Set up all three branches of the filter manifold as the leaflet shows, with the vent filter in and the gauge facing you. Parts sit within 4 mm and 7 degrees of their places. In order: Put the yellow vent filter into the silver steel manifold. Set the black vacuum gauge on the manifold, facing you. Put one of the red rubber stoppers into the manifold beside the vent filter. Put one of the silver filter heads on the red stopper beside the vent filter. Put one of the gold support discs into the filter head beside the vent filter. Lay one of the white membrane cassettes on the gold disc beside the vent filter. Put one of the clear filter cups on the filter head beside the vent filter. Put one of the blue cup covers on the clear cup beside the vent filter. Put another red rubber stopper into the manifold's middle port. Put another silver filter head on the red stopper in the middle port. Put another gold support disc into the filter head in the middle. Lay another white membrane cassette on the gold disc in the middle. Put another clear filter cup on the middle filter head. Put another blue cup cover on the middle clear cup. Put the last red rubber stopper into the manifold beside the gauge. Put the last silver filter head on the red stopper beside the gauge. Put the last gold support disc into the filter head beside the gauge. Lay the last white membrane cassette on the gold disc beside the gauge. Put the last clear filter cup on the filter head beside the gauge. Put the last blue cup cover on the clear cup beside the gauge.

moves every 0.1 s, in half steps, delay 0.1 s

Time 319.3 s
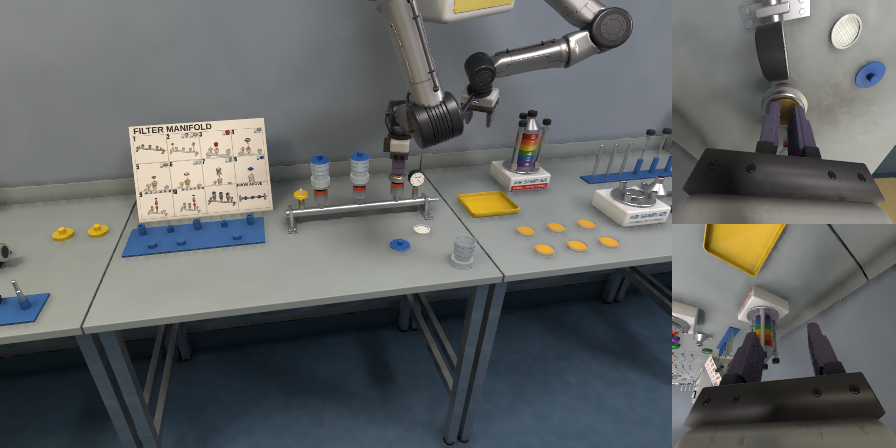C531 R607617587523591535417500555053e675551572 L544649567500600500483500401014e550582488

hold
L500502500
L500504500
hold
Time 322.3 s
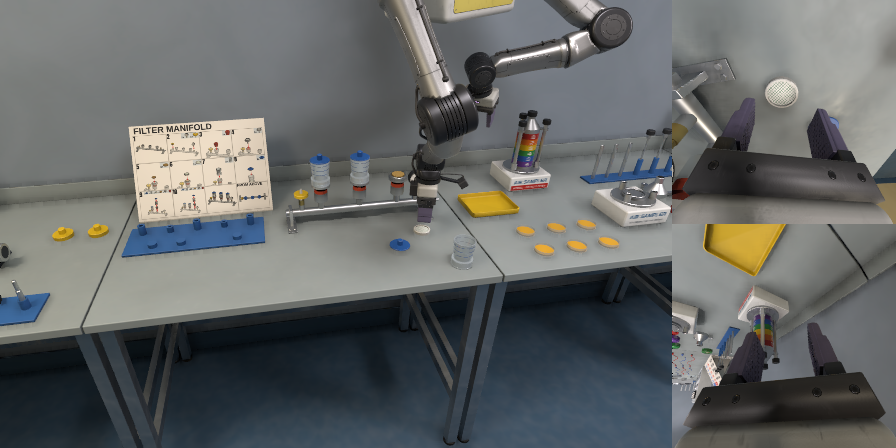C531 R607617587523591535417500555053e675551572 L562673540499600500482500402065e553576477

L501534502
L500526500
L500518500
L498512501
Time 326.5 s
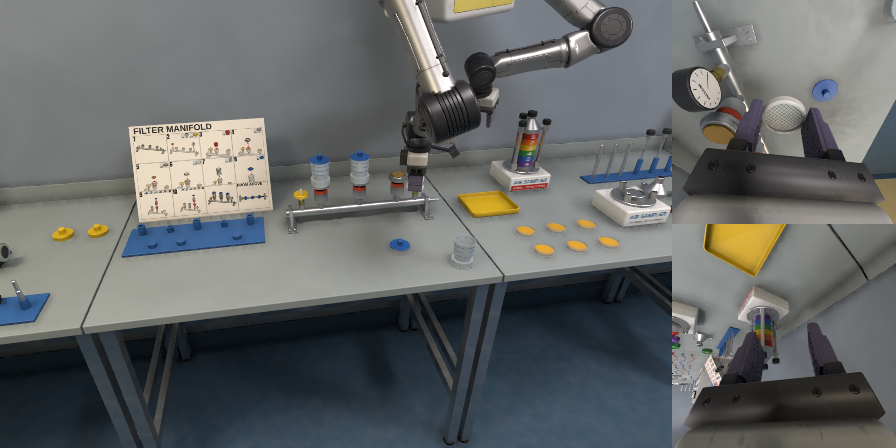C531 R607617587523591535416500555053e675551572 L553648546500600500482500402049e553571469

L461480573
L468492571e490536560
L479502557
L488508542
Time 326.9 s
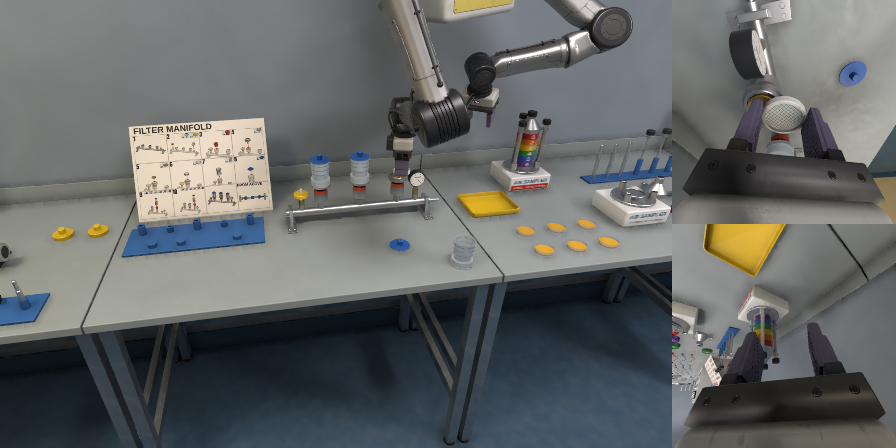C531 R607617588523591535417500555053e675551572 L545645561500600500482500402049e552578480

L495510526
L498510515
L500510504
L501510502
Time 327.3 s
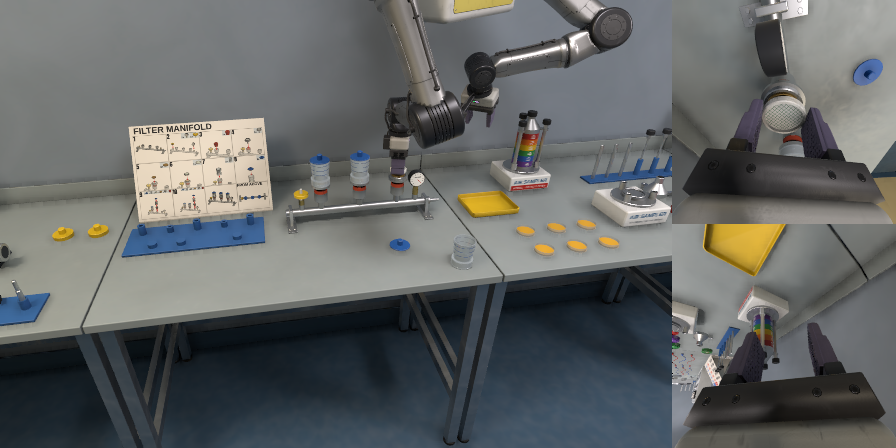C531 R607617587523591535417500555053e675551572 L544647566500600500482500402049e551581487

hold
L500502500
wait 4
L500502500
L501504502
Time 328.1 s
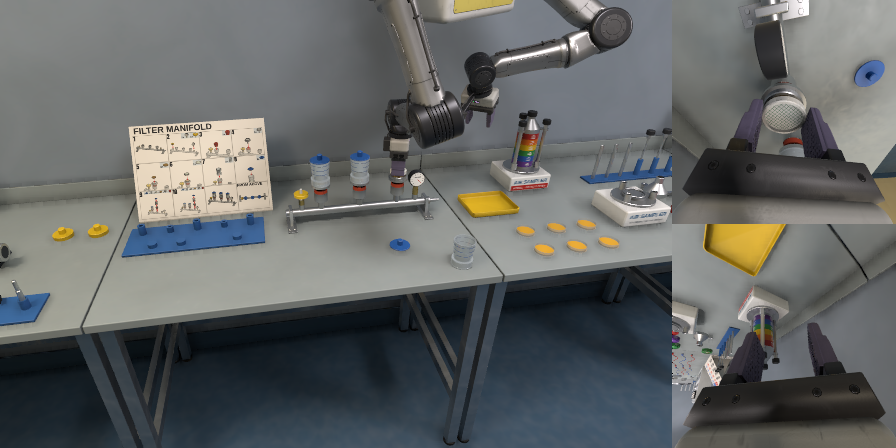C531 R607617587523591535417500555053e675551572 L544648566500600500482500402049e551582487

L501504502
L500504500
L500504500
L500506500
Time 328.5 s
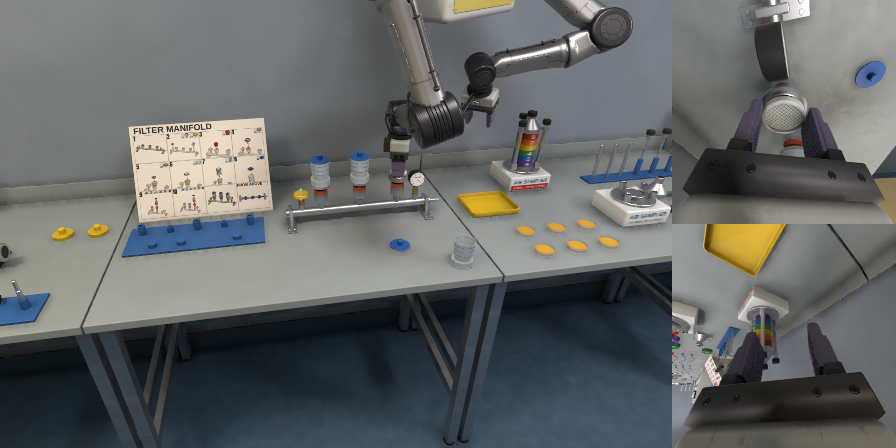C531 R607617587523591535416500555053e675551572 L544649567500600500482500402049e551582488

L500506500
L500504500
hold
hold
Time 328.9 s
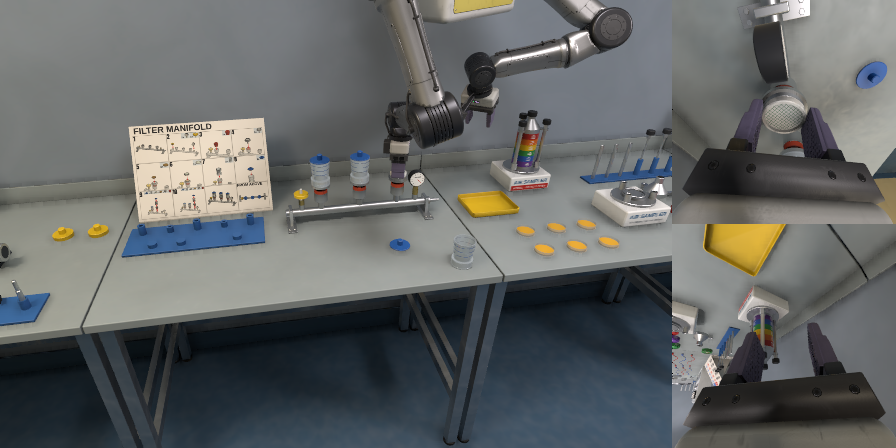C531 R607617587523591535417500555053e675551572 L544650567500600500482500402049e551582488

L500500500
hold
hold
hold
hold
L500500500500500500514
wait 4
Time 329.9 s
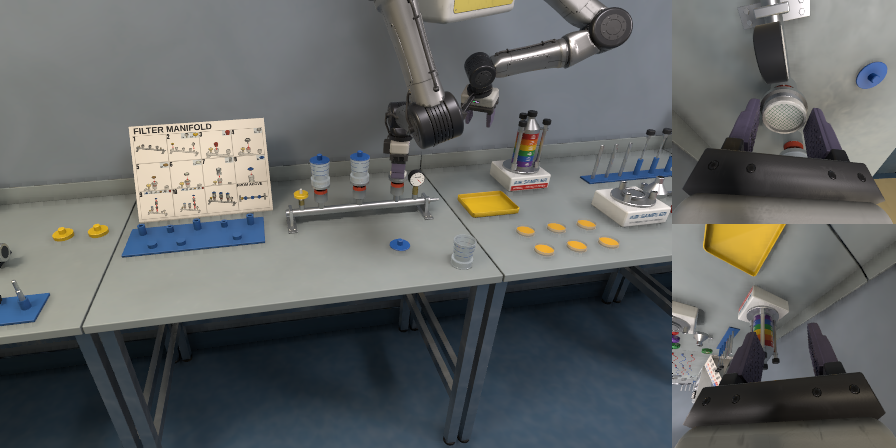C531 R607617587523591535417500555053e675551572 L544650567500600500482500402059e551582488

hold
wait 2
L502486499
L501474494
L507474477
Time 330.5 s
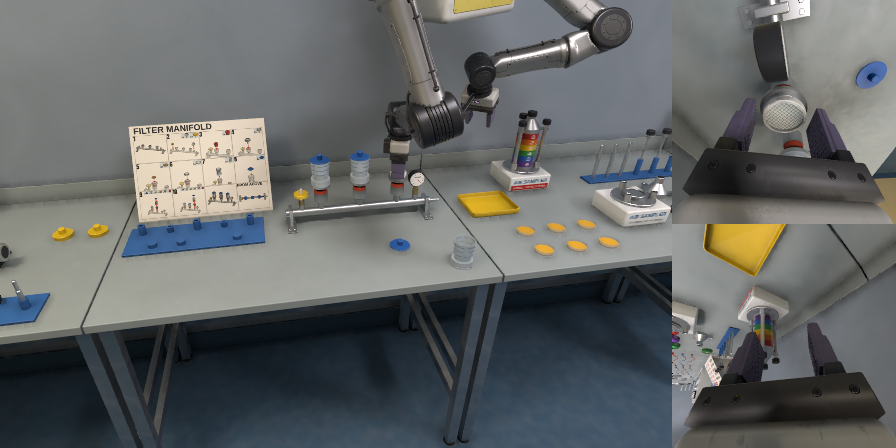C531 R607617587523591535417500555053e675551572 L544649567500600500482500402063e551582488

L515480456
L524486436
L533492424
L541502421e507460435
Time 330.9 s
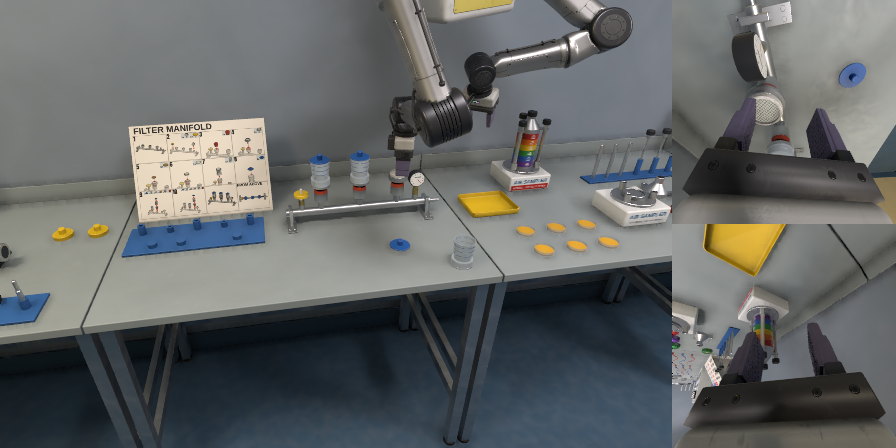C531 R607617588523591535417500555053e675551572 L547644558500600500482500402063e553577479

L545510421500500500518
L547516424
L549518423
L551520422e505460455
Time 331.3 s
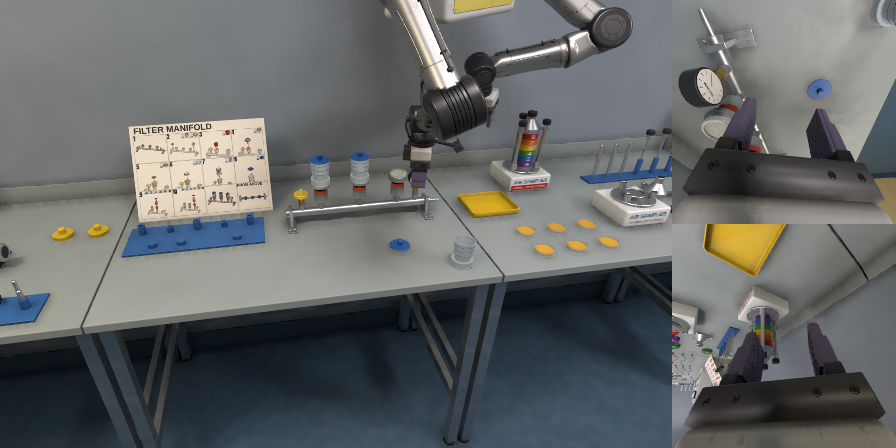C531 R607617587523591535417500555053e675551572 L557646541500600500483500402063e555568465

L550520420
L551520422
L554518424e507464470
L554520427
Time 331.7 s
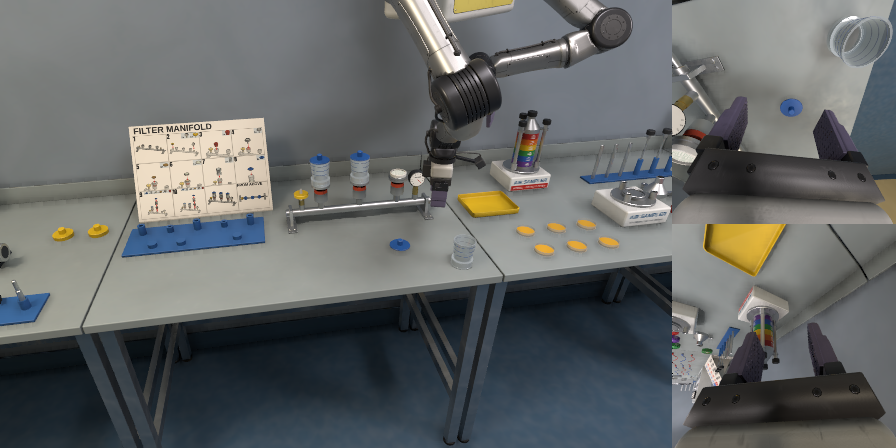C531 R607617587523591535417500555053e675551572 L568650523500600500483500402081e557559456

L549524427
L541534430
L532542438
L519550455e496512509
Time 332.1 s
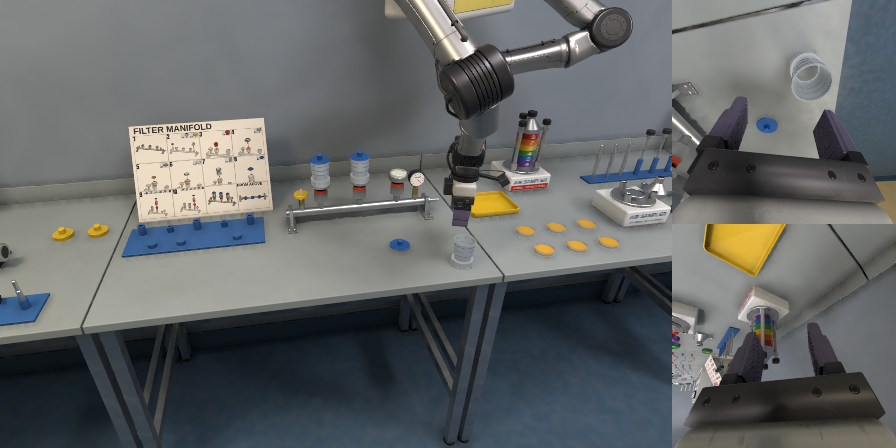C531 R607617587523591535417500555053e675551572 L579656507500600500483500402081e559553452

L510552470
L502544485
L499534494
L499524498
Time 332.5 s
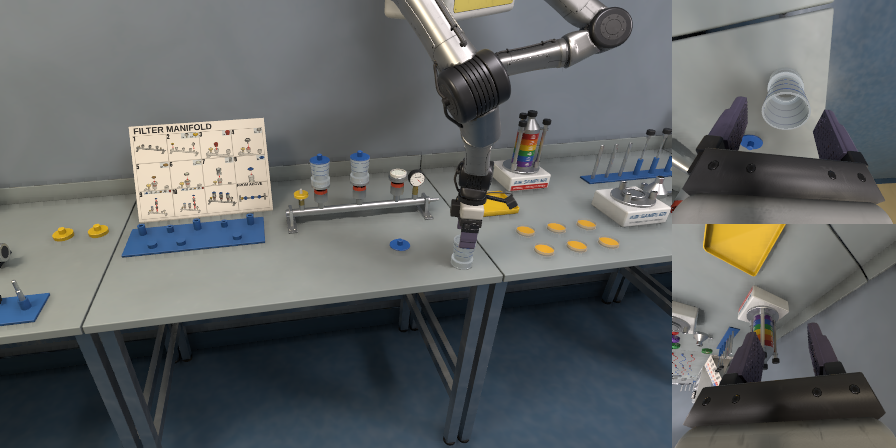C531 R607617587523591535417500555053e674551572 L582666500500600500483500402081e559556455

L498518501
L500514500
L500510500
hold
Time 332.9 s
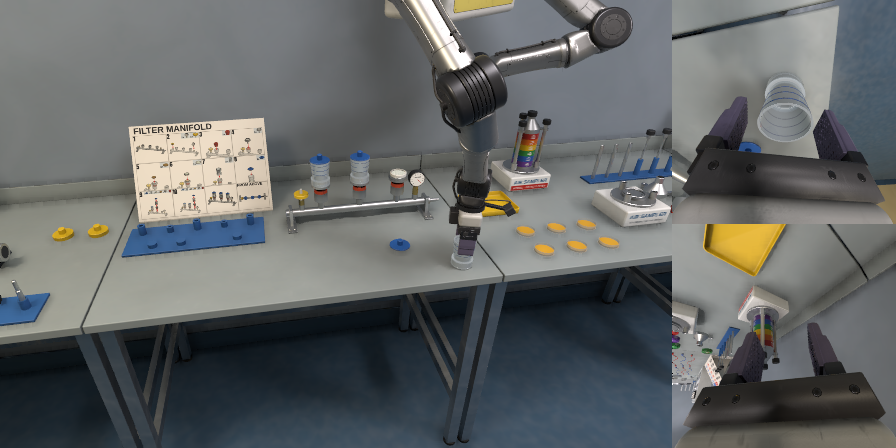C531 R607617587523591535417500555053e674551572 L581671500500600500483500402081e559559457

hold
hold
L502504499500500500489
L502506499500500500460
L500504500500500500460
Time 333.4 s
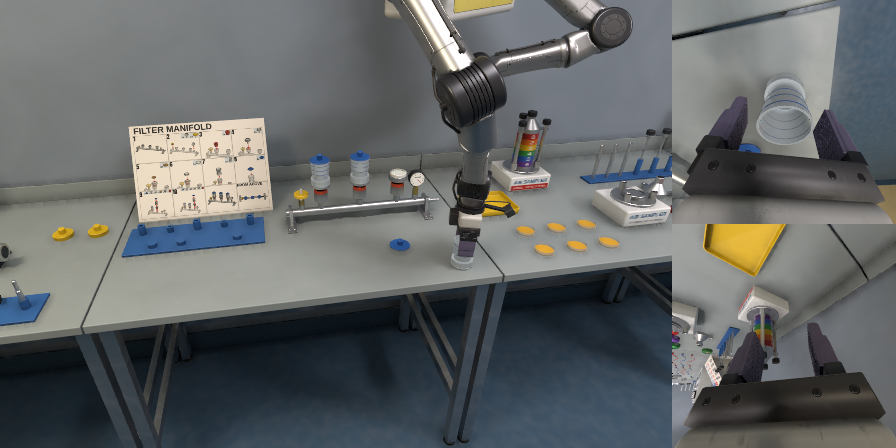C531 R607617587523591535417500555053e674551572 L582672500500600500482500402081e559559458

L500502500500500500460
L500500500498500501460
L500500500498500501460
L500500500500500500490
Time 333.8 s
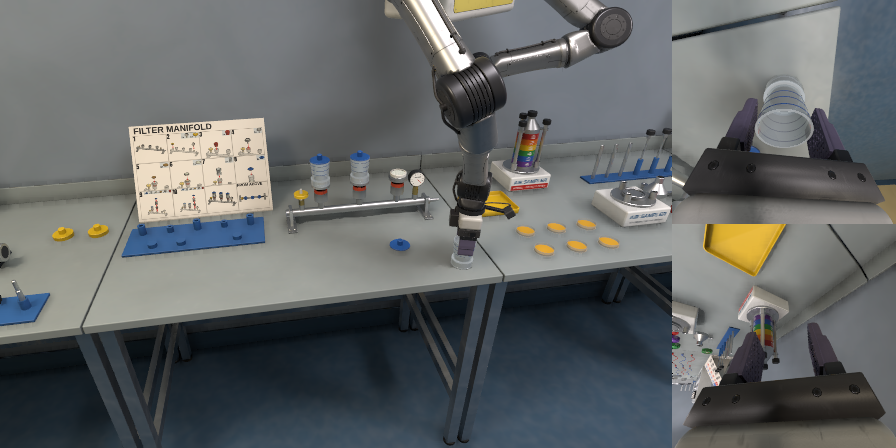C531 R607617587523591535416500555053e674551572 L582672500499600499483499402058e559559458

L499500498500500500490
L500500500499500498490
hold
hold
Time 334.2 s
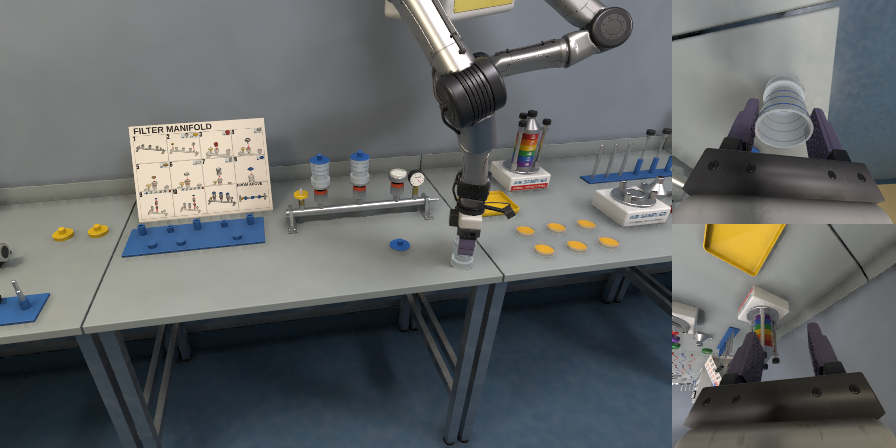C531 R607617587523591535416500555053e674551572 L582672500500600499483499402057e559560458

L500500500
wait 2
L500484500
L500466500501500502500
L497450499e496472470
L491442505
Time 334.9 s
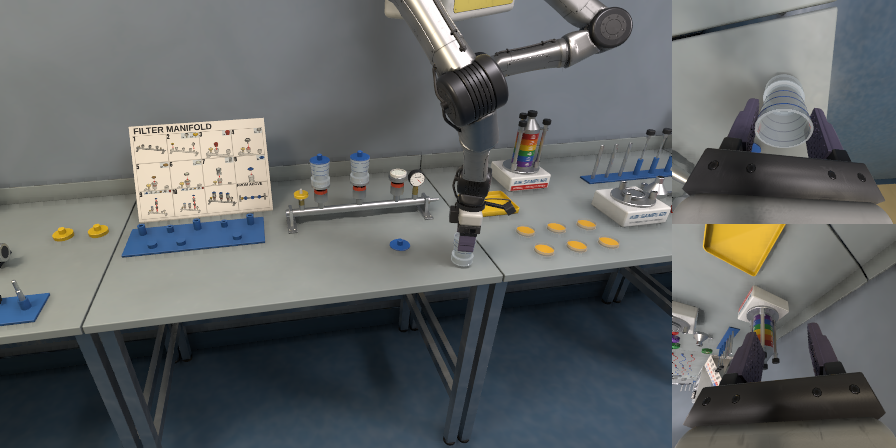C531 R607617587523591535417500555053e674551572 L582669500500600499483499402057e559557456

L477432516502500499500
L465426524e454482460
L457426529e421506464
L448430534e413518476
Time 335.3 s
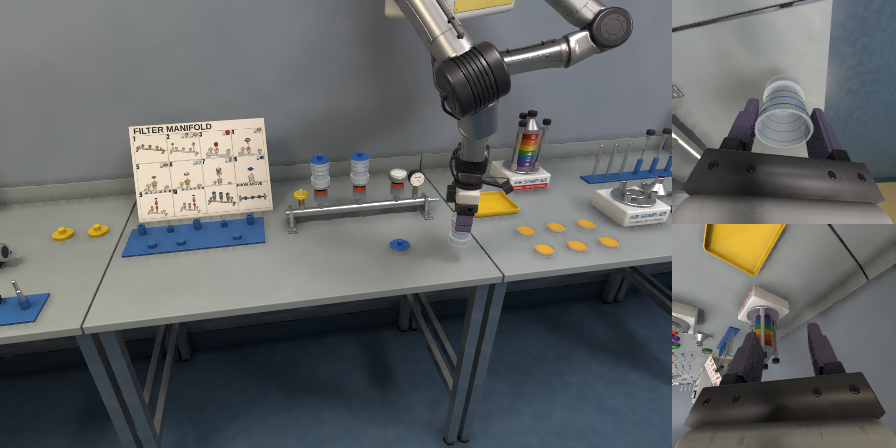C531 R607617587523591535416500555053e675551572 L577654503500600500483500402057e554551448

L448438541e434516489
L448446549
L449456559
L450464568e492528521
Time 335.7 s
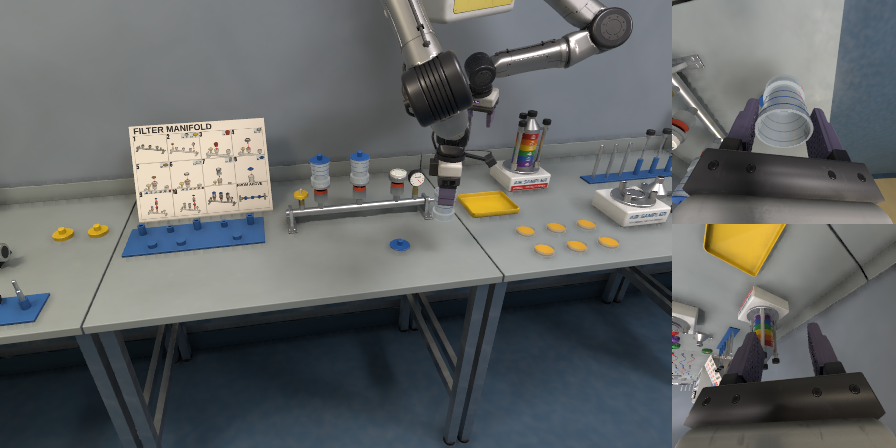C531 R607617587523591535416500555053e675551572 L566640512500600500483500402057e540554445

L452472574
L455474579
L456478581e500550549
L454480582
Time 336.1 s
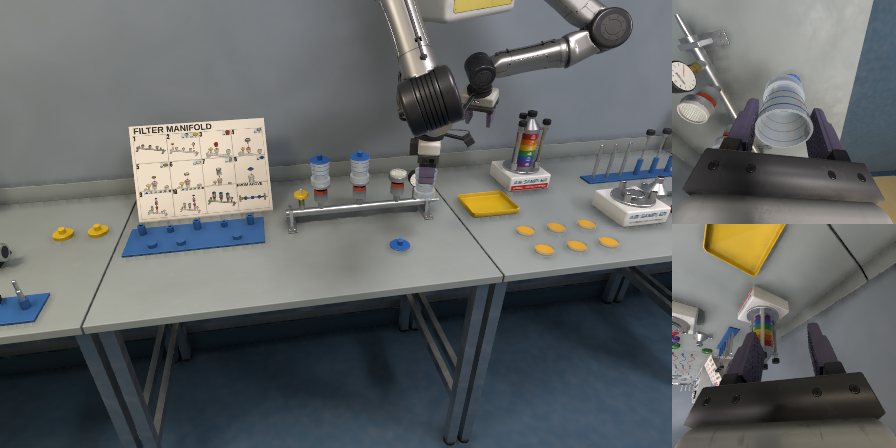C531 R607617587523591535416500555053e675551572 L556633527500600500482500402057e540562451

L458484584
L467488584e523548568
L476494587
L484498585
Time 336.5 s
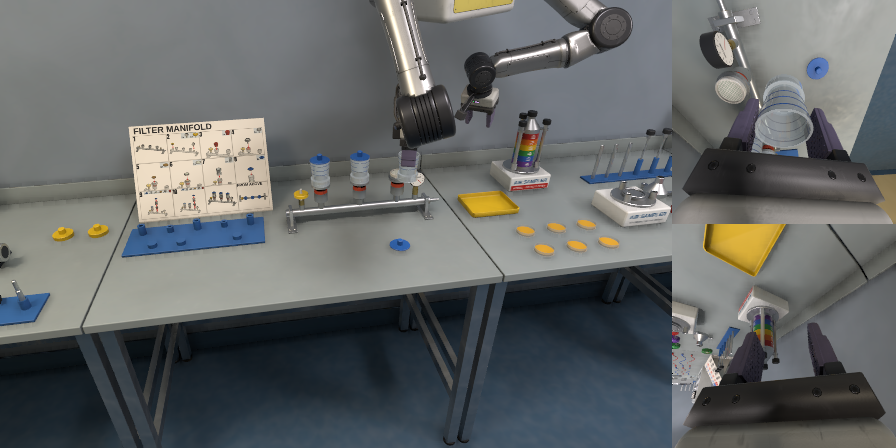C531 R607617587523591535416500555053e674551572 L547629546500600500482500402057e542573464

L489504575
L494508560
L497510542
L498510527
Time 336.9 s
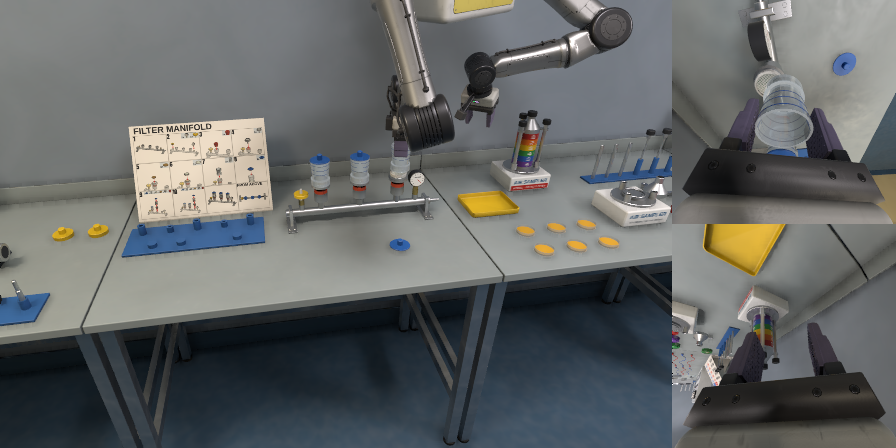C531 R607617587523591535416500555053e675551572 L544630562500600500483500402057e545581480

L498510515
L501510509
L502508503
L500508500
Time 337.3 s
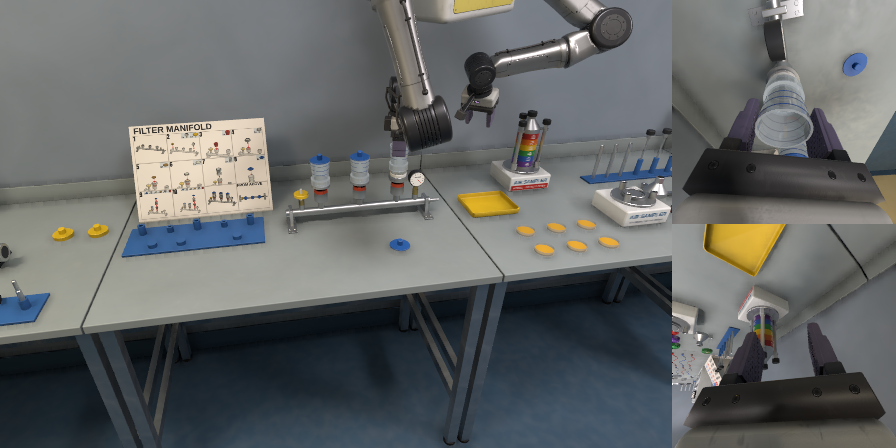C531 R607617587523591535417500555053e675551572 L544632566500600500483500402057e545583484

L500506500
hold
hold
hold
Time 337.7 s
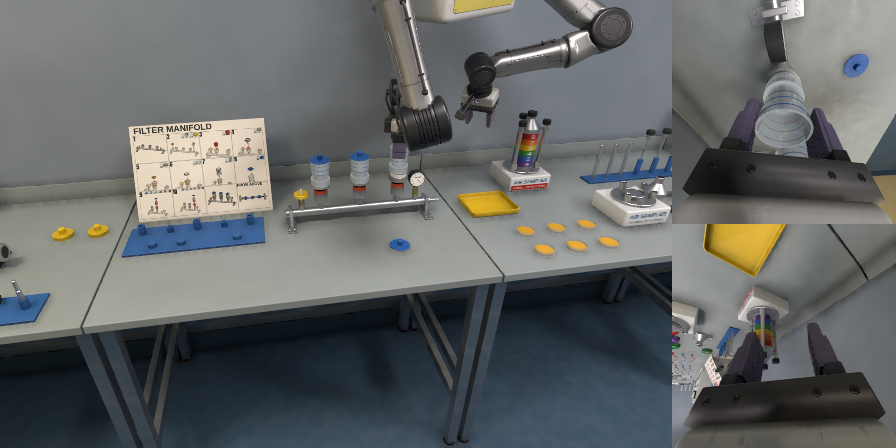C531 R607617587523591535417500555053e675551572 L544633566500600500483500402057e545583485

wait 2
L499502503
hold
L500504500
L502504499
L502506499
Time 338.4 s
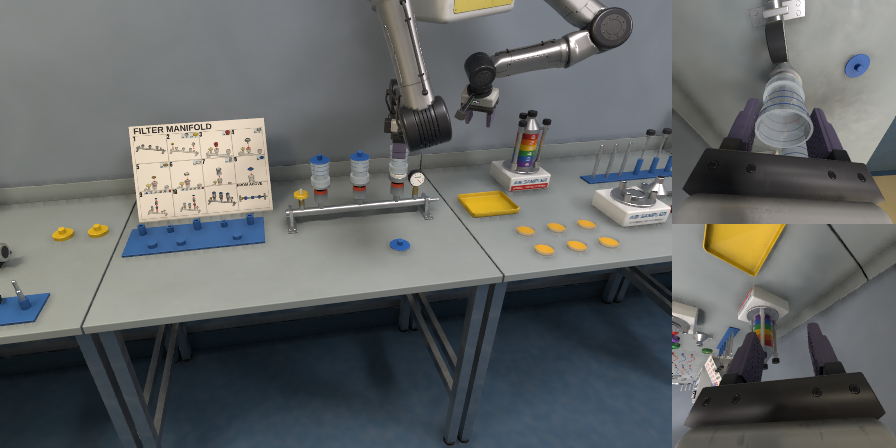C531 R607617587523591535416500555053e675551572 L544634567500600500483500402057e545583485

L500506500
hold
L500504500
L500506500
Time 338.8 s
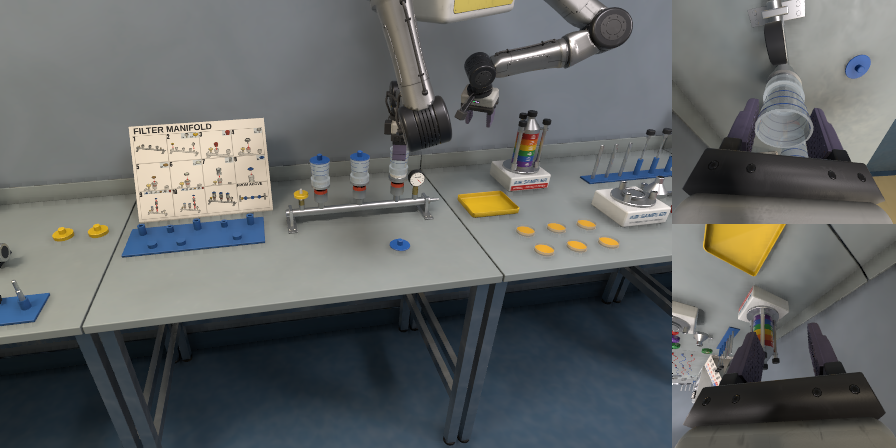C531 R607617587523591535416500555053e675551572 L544635567500600500483500402057e545583485

L500506500
L500504500
L500504500
L498504501
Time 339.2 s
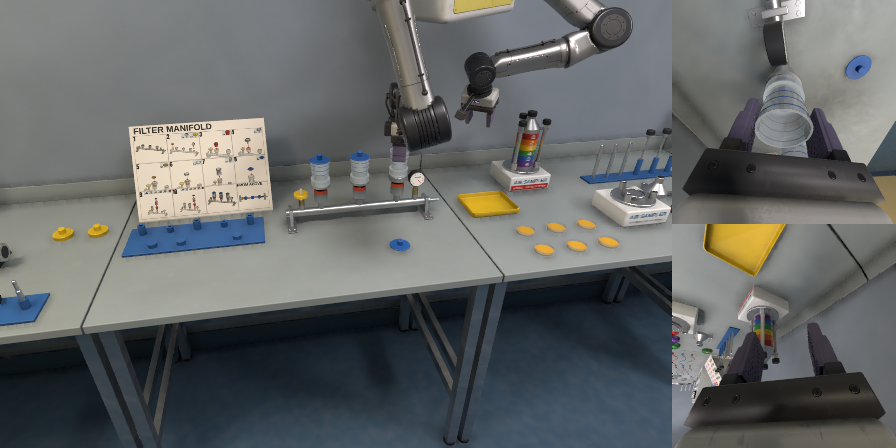C531 R607617587523591535417500555053e675551572 L544636567500600500483500402057e545583485

L498504501e491502501
L500506500
L500506500
L500506500
